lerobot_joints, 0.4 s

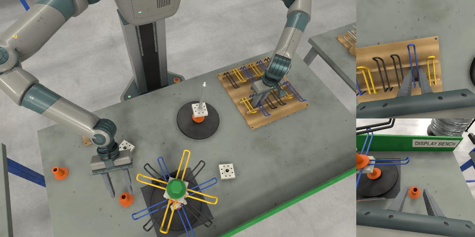R joints 96 49 -121 96 -125 50 -102, 749 -384 80, 53 -11 -84, -21 -98 0, 52. L joints 78 51 -96 100 -100 76 50, 592 325 21, -1 0 -100, 0 -100 0, 21. Torso joints 725. Base. Camera 975 -267 944, -43 20 -88, 40 92 1
{"right_j1.pos": 96.4, "right_j2.pos": 49.1, "right_j3.pos": -121.4, "right_j4.pos": 95.9, "right_j5.pos": -125.1, "right_j6.pos": 49.9, "right_j7.pos": -101.8, "right_grip.pos": 41, "left_j1.pos": 77.9, "left_j2.pos": 51.4, "left_j3.pos": -96.2, "left_j4.pos": 99.8, "left_j5.pos": -100.3, "left_j6.pos": 76.0, "left_j7.pos": 49.9, "left_grip.pos": 16, "t1.pos": 725.0, "forward.pos": 0.0, "left.pos": 0.0, "turn_left.pos": 0.0}

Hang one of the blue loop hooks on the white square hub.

{"right_j1.pos": 96.5, "right_j2.pos": 49.1, "right_j3.pos": -121.4, "right_j4.pos": 95.9, "right_j5.pos": -125.1, "right_j6.pos": 49.9, "right_j7.pos": -101.8, "right_grip.pos": 41, "left_j1.pos": 79.8, "left_j2.pos": 51.6, "left_j3.pos": -95.2, "left_j4.pos": 102.0, "left_j5.pos": -99.4, "left_j6.pos": 78.4, "left_j7.pos": 54.0, "left_grip.pos": 0, "t1.pos": 725.0, "forward.pos": 0.0, "left.pos": 0.0, "turn_left.pos": 0.0}
